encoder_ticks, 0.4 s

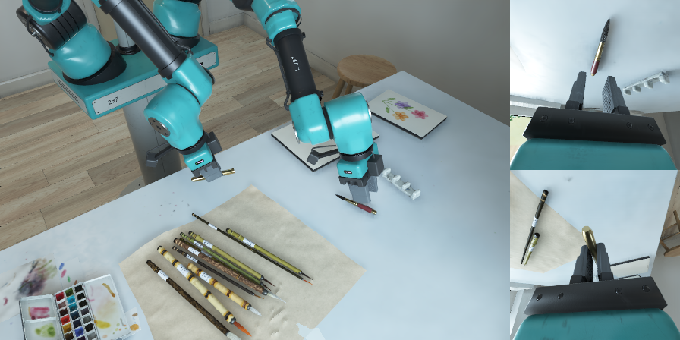R joints -7 45 107 -8 20 -52, 631 -152 827, 14 31 -94, -90 43 0, 10. L joints -13 75 53 -43 43 52, 890 75 804, 37 8 -93, -22 98 0, 30. Camera 1169 -496 1445, -54 47 -70, 67 75 -1
1972,2565,3263,1960,2276,1451,10,1901,2906,2646,1558,2538,2637,30

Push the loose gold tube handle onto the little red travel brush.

1972,2565,3263,1960,2276,1452,0,1909,2946,2589,1574,2543,2602,30
